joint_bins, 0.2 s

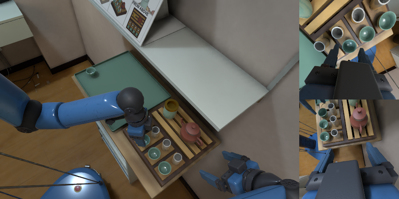R joints 12 38 58 40 -108 -102, 619 -188 164, -10 64 -76, 99 16 0, 94. L joints -25 8 104 2 -102 -11, 468 24 109, 14 -11 -98, -60 -80 0, 56. Torso joints 785. Base. Camera 326 -234 778, 29 48 -83, 89 -45 5

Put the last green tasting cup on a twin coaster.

128 128 129 128 128 128 255 139 121 143 130 119 118 153 128 128 128 128
